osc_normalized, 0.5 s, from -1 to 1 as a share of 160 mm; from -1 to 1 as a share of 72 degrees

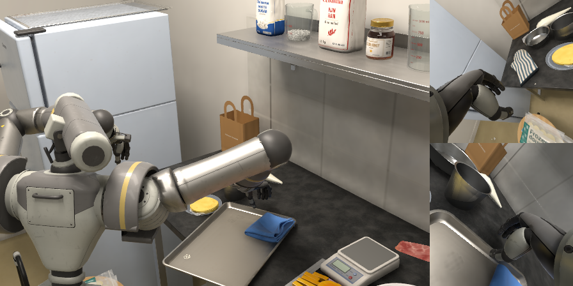R 619 -395 51, 14 -15 -98, 93 -32 18, 34, tips 13 16 105, 18 62 105, 3 63 105, -10 63 102, -23 65 92. L 529 29 224, 3 8 -100, -100 0 -3, 37, tips 12 -15 104, 18 -64 105, 3 -64 105, -11 -65 103, -23 -66 92. Camera -757 -597 886, 89 22 -41, 21 -98 -5

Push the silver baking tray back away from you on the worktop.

[-0.008, 0.001, -0.143, 0.000, 0.000, 0.000, 0.29, -0.001, 0.010, -0.001, 0.000, -0.007, 0.000, 0.000, -0.008, 0.000, 0.000, -0.008, 0.000, -0.001, -0.008, 0.000, 0.000, 0.000, 0.000, 0.000, 0.000, 0.000, 0.08, 0.000, 0.000, 0.000, 0.000, 0.000, 0.000, 0.000, 0.000, 0.000, 0.000, 0.000, 0.000, 0.000, 0.000, 0.000]
